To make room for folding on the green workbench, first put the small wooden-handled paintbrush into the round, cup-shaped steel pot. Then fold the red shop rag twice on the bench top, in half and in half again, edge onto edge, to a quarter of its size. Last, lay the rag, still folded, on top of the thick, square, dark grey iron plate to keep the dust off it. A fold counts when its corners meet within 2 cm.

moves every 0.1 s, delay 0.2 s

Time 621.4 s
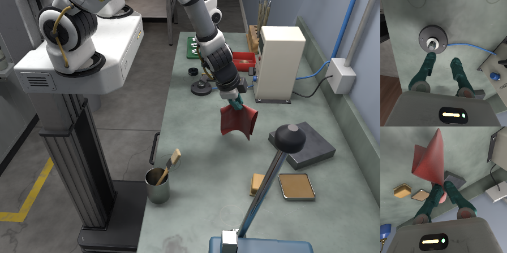C542 R537636427539591515526474593002e478522409 L518648508501600500600499497030e485525497

hold
hold
hold
hold
hold
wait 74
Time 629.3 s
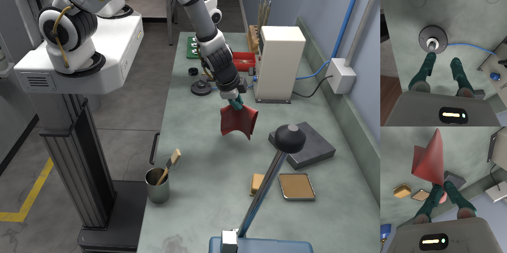C542 R537636427539591515526474593002e478522409 L518648508501600500600499497030e485525497

hold
hold
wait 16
R500500501501500499500
R506499501502502498500
R515499500504504497500
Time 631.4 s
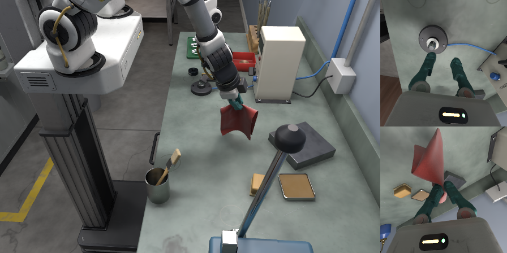C542 R537636427539591515526474593002e478522409 L518648508501600500600499497030e485525497

R530498501507507495500
R544498501510509492500
R554497501511511490500
R558496500512513489500
R559495501513513488500e513544471
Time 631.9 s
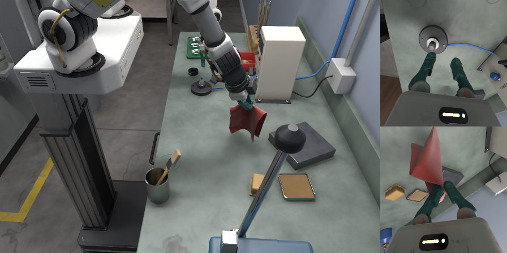C542 R547636428545587519531465588002e481527403 L518647508501600500600499497030e485525497

R560495501513513488500e512548474
R560495500513513488500e512550482
R560495500513513488500e513551493
R560496500513514488500e514552504
R559496500512514488500
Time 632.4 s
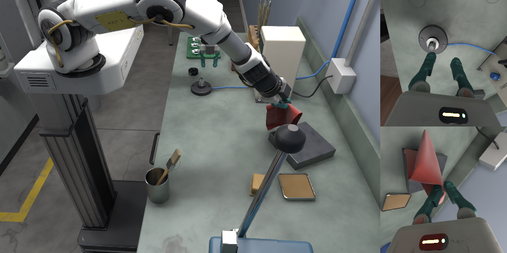C542 R573636429562575524540445573002e488546394 L518647508501600500600499497030e485525497

R552497499511512489500
R545499497509511491500
R538498497508510492500
R531494500506507493500
R520492505504504494500
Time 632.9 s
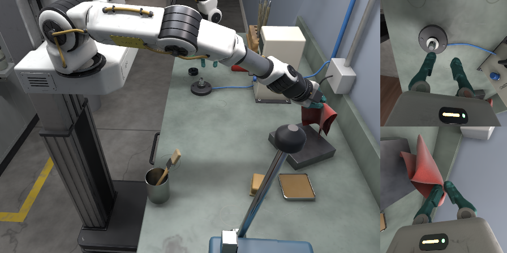C542 R602636428579558522542424549002e494566403 L518648508501600500600499497030e485525497

R509493507
hold
hold
hold
hold
